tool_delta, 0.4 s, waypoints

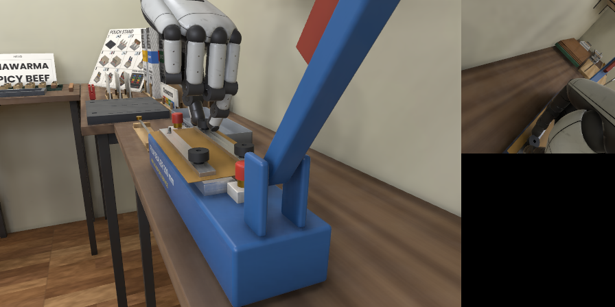R -37 103 506, -2 100 0, 65 1 -76, 6, tips 22 46 176, 23 85 178, 9 62 98, -14 57 88, -29 57 79. Base. Camera 205, 0 31 95, 100 0 0

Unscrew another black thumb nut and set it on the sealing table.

R500500500499501419494t500509497i502490497m500500494r500501494l499501495 B500500500
